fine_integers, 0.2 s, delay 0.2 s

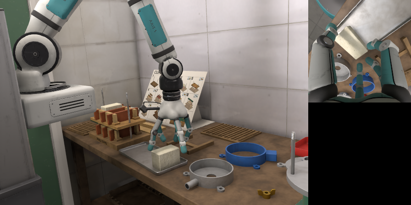R 402 -177 86, 0 5 -100, 98 -21 -1, 80, tips 0 -91 146, 41 -13 147, 15 20 147, -17 23 147, -112 -36 129. Base. Camera -241 -822 423, 65 73 -21, 73 -67 -9
40178,-17739,8641,-24188,-19474,-468,8034,0,-9108,14625,4075,-1329,14652,1465,1986,14660,-1676,2337,14677,-11182,-3633,12943,0,0,0

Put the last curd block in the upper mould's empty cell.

39960,-17653,6590,-24352,-19256,-464,7996,0,-9102,14629,4055,-1377,14657,1452,1949,14645,-1712,2361,14687,-11121,-3642,12985,1,1,0
